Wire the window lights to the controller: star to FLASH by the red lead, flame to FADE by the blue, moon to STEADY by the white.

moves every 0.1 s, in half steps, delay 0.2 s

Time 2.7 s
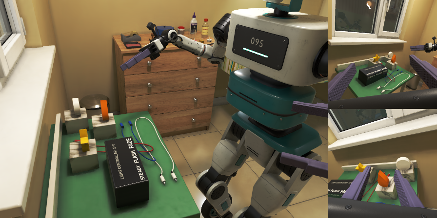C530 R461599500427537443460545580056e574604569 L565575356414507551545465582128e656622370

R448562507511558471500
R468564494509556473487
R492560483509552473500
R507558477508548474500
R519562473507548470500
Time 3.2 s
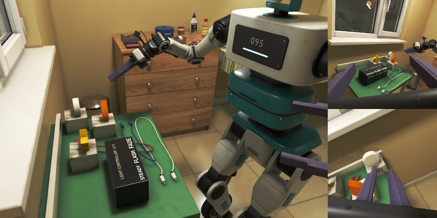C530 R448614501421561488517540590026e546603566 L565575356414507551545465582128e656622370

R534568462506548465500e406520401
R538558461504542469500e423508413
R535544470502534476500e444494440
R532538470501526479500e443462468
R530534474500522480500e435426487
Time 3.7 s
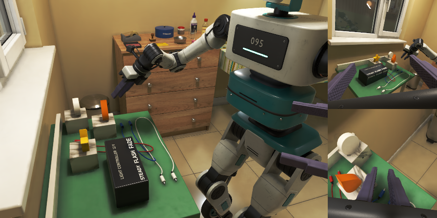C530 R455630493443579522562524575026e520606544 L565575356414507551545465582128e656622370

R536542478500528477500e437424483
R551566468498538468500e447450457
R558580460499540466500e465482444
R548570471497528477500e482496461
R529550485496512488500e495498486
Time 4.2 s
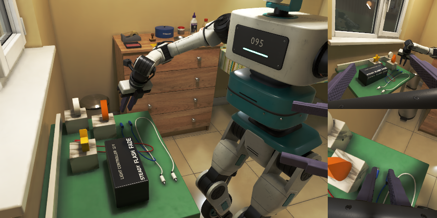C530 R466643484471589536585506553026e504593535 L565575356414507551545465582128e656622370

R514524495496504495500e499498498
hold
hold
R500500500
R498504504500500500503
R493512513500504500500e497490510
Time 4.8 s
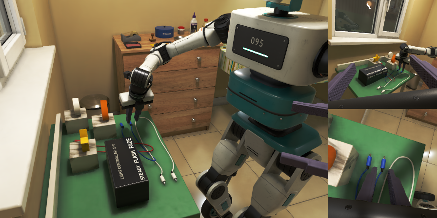C530 R471652481482591538590500544026e501592530 L565575356414507551545465582128e656622370

R489520521500506500496e495482514
R487524523500506500500
R489528519500506500500
R495528509
R498522504
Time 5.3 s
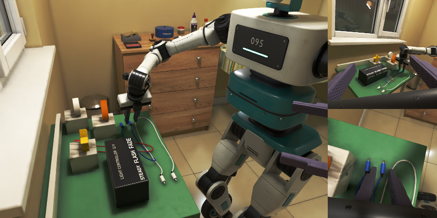C530 R469656485483591538591500541029e501590532 L565575356414507551545465582128e656622370

hold
hold
R500506500499500498478
hold
R497506500
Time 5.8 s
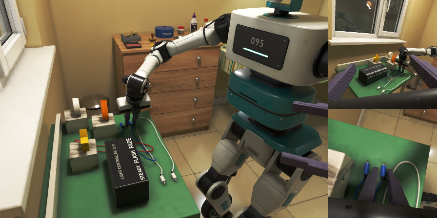C530 R468660486484591539592499540022e502591532 L566575356414507551545465582128e656622370

hold
hold
R498480497500494503500
R500456487500486503500
R512448466500468500500e484468495
R523454442500452500500e478462484
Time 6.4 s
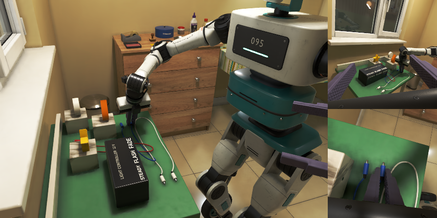C530 R469658486484591538591499541011e502590533 L565575356414507551545465582128e656622370

R530468427500442500500e477466477
R533482422500438497500e484482472
R531488423500436497500e490494475
R530492424499436498500e493496478
R530496424498436501500
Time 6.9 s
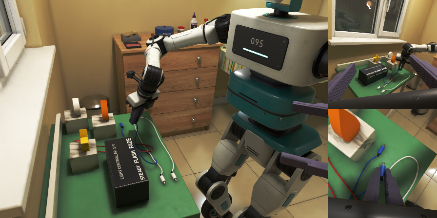C530 R475648471468591527564499577011e497583528 L565575356414507551545465582128e656622370

R531498423498436501500
R532500417499436498500
R534504413499436498500
R537510414500440500500
R532516420498446501500
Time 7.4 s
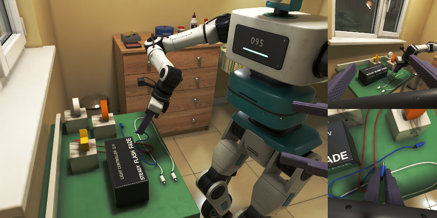C530 R483647450459591504508499600011e495583521 L565575356414507551545465582128e656622370

R514518436497466500500
R500518457499486498500
R496512478
hold
hold
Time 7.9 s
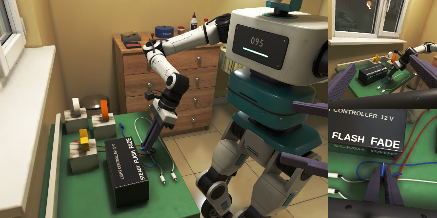C530 R489651432460591488470499595011e495585512 L565575356414507551545465582128e656622370

hold
hold
hold
R492500499
R483502498
R482502496
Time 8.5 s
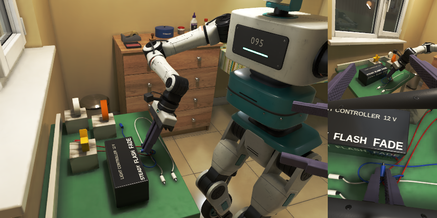C530 R489651431460591488470499595011e495585512 L565575356414507551545465582128e656622370

R484502495e496490498
R484500495
R482500493
R477502493
R475500491
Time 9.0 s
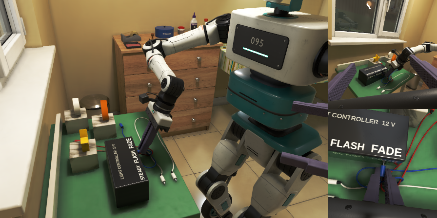C530 R485651430461591488470499595011e494583512 L566575356414507551545465582128e656622370

hold
hold
R485500494496500505500
R488500494
R489500496
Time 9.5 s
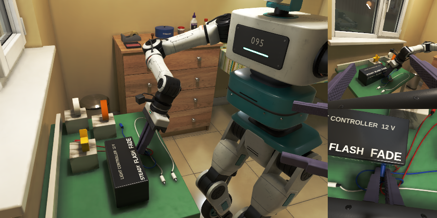C530 R483652430462592489470499595011e494583511 L566575357414507551545465582128e656622370

hold
hold
R491500495498500504515
R492500496
R493500498
R500502500
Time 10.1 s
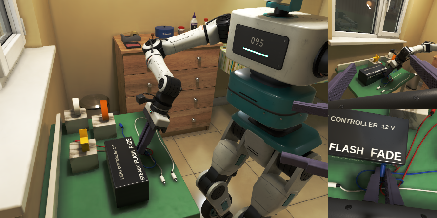C530 R483652430461592489470499595011e494583511 L566575356414507551545465582128e656622370

hold
R507496502
R513480507500504500500
R519464511500510500500
R513460523499520498503
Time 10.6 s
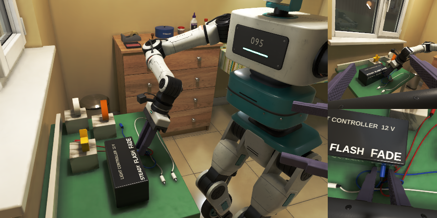C530 R484651430460591488470499595026e494583511 L565575356414507551545465582128e656622370

R504468538497532500497
R490484559497546500500
R478498573497558500495
R469506574498564501500
R466510574498564501500
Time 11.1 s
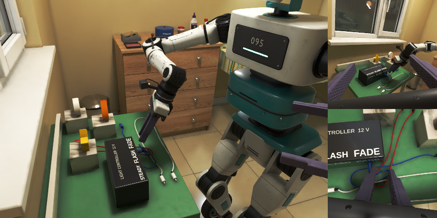C530 R484643440458591498500502600025e494582514 L565575356414507551545465582128e656622370

R464508571497564502500
R464506571497566502500e499488518
R458504567498566504500e494476515
R454504565498564504503
R454508568500562503500
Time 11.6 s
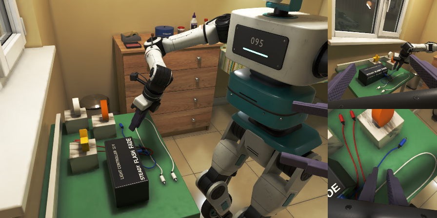C530 R475645459463591520558506582021e495583521 L565575356414507551545465582128e656622370

R455516570500558503500
R466526554500538503500
R478530534500516503503
R489520516501504502495
R496508505
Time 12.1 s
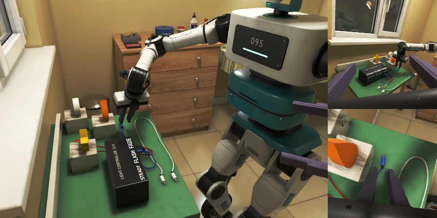C530 R464650475474590535588508546024e496582526 L565575356414507551545465582128e656622370

R500502500500500500500
hold
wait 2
R488516514
R478532530500502500500
R482536529
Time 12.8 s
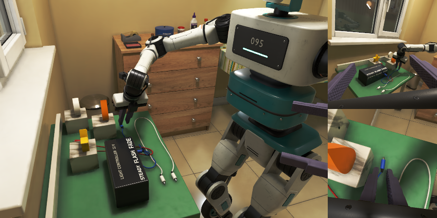C530 R463652477474590535589508545019e496583526 L565575356414507551545465582128e656622370

R491528515
R498520504
R500512500
R500506500
hold
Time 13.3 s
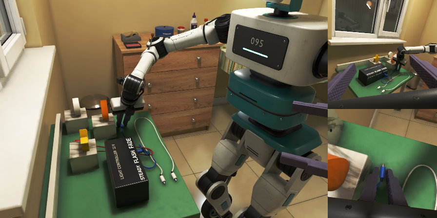C530 R459659482474590536589508544019e498585529 L565575356414507551545465582128e656622370

R500502500500500500481
hold
hold
hold
hold
hold
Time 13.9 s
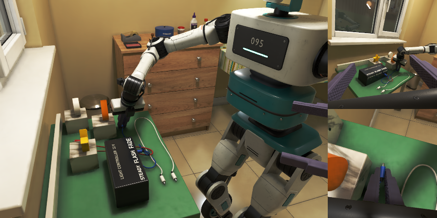C530 R459660482474590536589508544011e498585529 L565575356414507551545465582128e656622370

R500484500500494500500
R500468500500486500500
R500466497500468497500
R500476497502450496500
R502484496503440498500
R506486495503438498500
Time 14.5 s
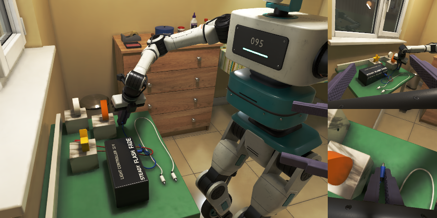C530 R459655482471590532583507555011e498582532 L565575356414507551545465582128e656622370

R509490495503438498500e515474546
R511496494503438498500e517474545
R512498493502438499500e521474547
R515500493502438499500
R517500492503438498500
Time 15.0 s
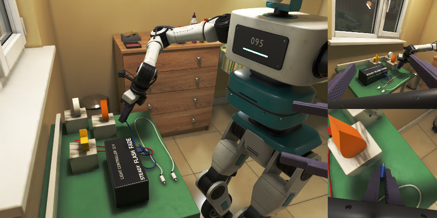C530 R461652481459590514539503592011e502576544 L565575356414507551545465582128e656622370

R517500492504440499500
R514498492503446500500
R510496490503456500500
R495498486502474499500
R479502486500490500500
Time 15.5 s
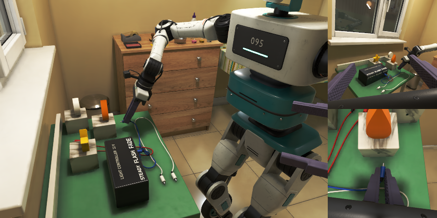C530 R465651479457590493484500599011e508571556 L565575356414507551545465582128e656622370

R483502491
hold
hold
R500500500
R497500500
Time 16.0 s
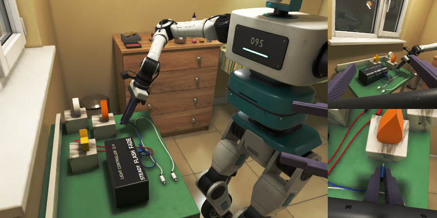C530 R463651477458590488472500596011e508571556 L565575356414507551545465582128e656622370

R492500499
R485500497
R482502496
R482502496
R482500496
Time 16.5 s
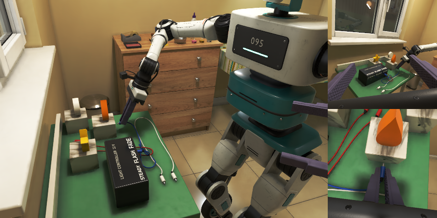C530 R461651476459590488472500596011e508571555 L565575356414507551545465582128e656622370

R482498496
R479500496
R475500494
hold
hold
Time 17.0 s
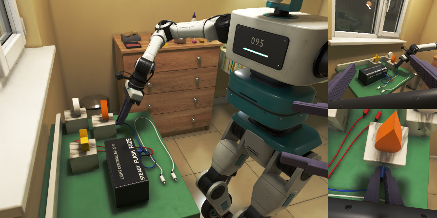C530 R458652475460591488472500596010e506571553 L566575356414507551545465582128e656622370

R486500498
R489500499
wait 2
R490500497500500503516
hold
R493500498
R496500498
R497498500
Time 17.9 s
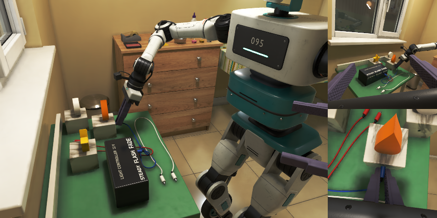C530 R457652475460591489472499596010e506572552 L566575356414507551545465582128e656622370

R504496502
R512476503
R520456500
R518452481499502498500
R509456455498504497497
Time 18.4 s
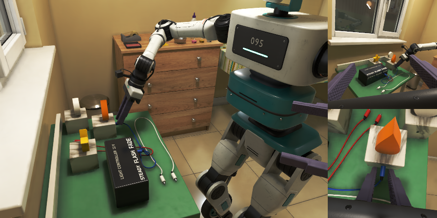C530 R458648475459590488472500596026e507571554 L565575356414507551545465582128e656622370

R489464423498504497507e457500437
R466472400498506497505
R440480402496508495500
R415490419495506494500
R389500447494506495500
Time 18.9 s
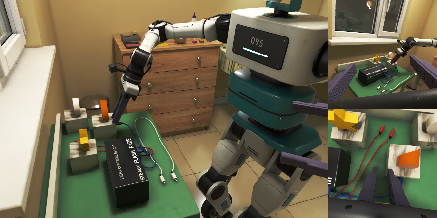C530 R456638457461591488476502597023e499570542 L565575356414507551545465582128e656622370

R378516470495506496500
R389536484496506498500
R411554490496506501500
R444558493497504502500
R474552492
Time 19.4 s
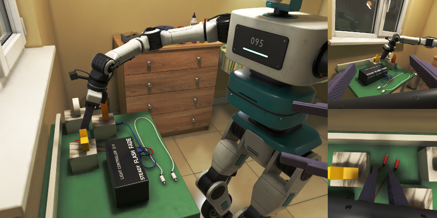C530 R428642446466593487482507598021e492573519 L565575356414507551545465582128e656622370

R490530497
hold
hold
R500502500500500500500
R500502500
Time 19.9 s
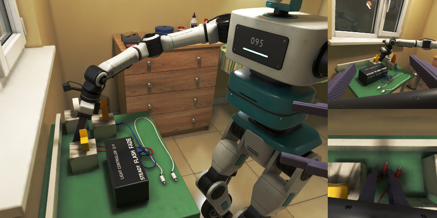C530 R422651444465593487483508598021e492577511 L565575356414507551545465582128e656622370

hold
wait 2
R494506505
R488514507
R490518503
R495520496
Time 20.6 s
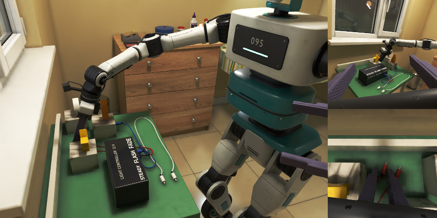C530 R422652445465593487483508598021e492578511 L565575356414507551545465582128e656622370

R498524497
R499530498
R500526500
R500516500
R498506501
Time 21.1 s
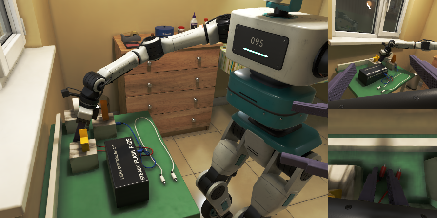C530 R420658445465593487483508598021e493580508 L565575356414507551545465582128e656622370

hold
R501502502500500500479
hold
hold
hold
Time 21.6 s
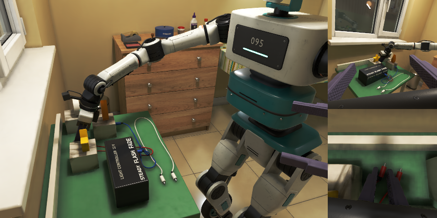C530 R420660445465593486483508598021e493581508 L565575356414507551545465582128e656622370

hold
hold
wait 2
R507474502
R517444502
R534420504500498500500
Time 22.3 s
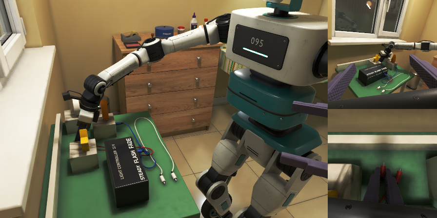C530 R420660445465593487483508598011e493581508 L565575356414507551545465582128e656622370

R558416506e495456556
R587428509502496499500e501466560
R612450507504494499500e508478560
R623474506504494499500
R626490504503496498500
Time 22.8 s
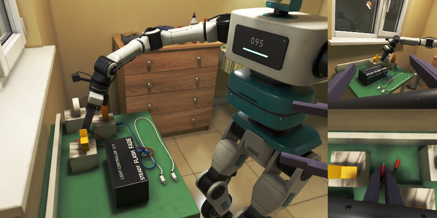C530 R433641446464592486482508598011e492573522 L565575356414507551545465582128e656622370

R629502504503496498500
R628508502506494498500
R625512489506494498500
R621512467504494499500
R609512439504494499500e483518419
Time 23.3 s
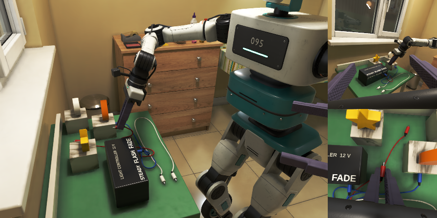C530 R467638448464593488477504597011e495573532 L565575356414507551545465582128e656622370

R594512415e483520389
R575518404503496500500e492522378
R558530405503494500500
R530538414
R504542429500496500500
